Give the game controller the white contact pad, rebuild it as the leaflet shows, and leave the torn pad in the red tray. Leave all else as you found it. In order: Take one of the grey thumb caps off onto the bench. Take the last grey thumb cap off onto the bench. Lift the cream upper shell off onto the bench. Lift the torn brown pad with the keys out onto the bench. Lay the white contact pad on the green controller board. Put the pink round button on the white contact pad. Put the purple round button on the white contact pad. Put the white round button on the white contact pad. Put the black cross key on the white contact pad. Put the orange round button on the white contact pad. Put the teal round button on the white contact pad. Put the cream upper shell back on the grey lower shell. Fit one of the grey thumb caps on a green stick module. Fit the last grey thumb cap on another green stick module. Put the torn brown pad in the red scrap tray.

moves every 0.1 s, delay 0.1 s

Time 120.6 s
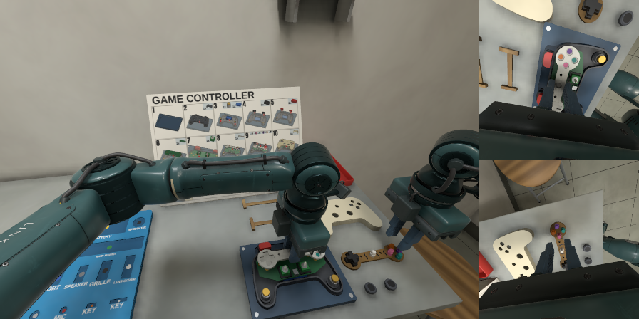C535 R580601317500600499517499401022e629550259 L525603311500600500519500402019e450557310 E500536

hold
L500500500
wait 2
L499500499
L498501499
hold
L499502500
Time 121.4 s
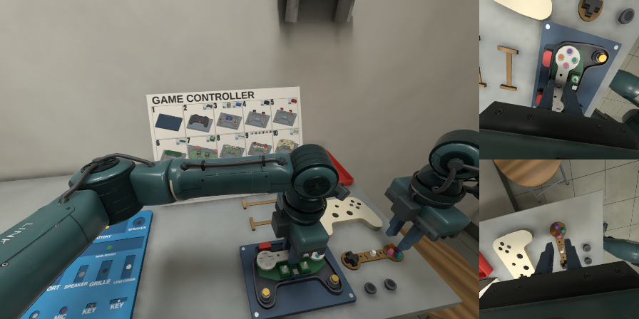C535 R580601317500600499517499401022e629550259 L524604311500600500519500402019e449557310 E500536

L499502500
L499502500
hold
hold
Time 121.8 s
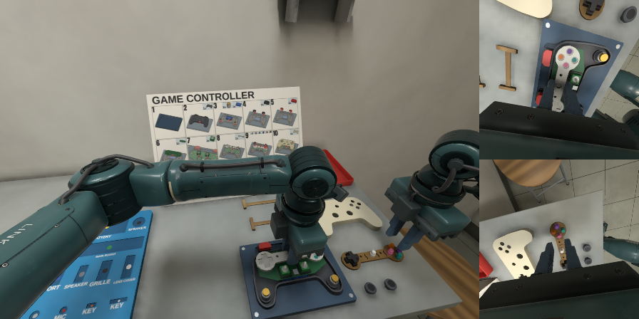C535 R580601317500600499517499401022e629550259 L524604311500600500519500402019e449558310 E500536

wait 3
L500501500
L500502500
L500502500
L500502500
hold
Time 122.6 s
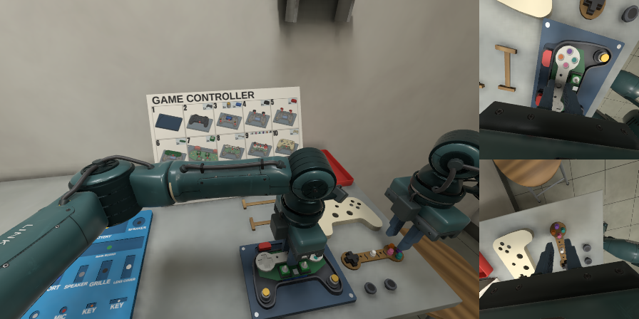C535 R580601317500600499517499401022e629550259 L524605311500600500519500402019e449558310 E500536

L500501501
L500502501
L500502500
L500502500
